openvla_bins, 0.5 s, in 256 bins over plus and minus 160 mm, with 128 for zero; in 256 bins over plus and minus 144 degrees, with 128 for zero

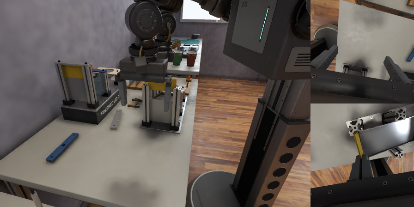R 27 -98 738, -1 88 47, 23 -46 86, 3. L -29 0 496, 0 88 47, -97 -12 21, 110. Base. Camera 1301, 1 -88 -47

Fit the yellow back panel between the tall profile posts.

128 153 142 128 128 128 0 128 128 128 128 128 128 255 128 128 128
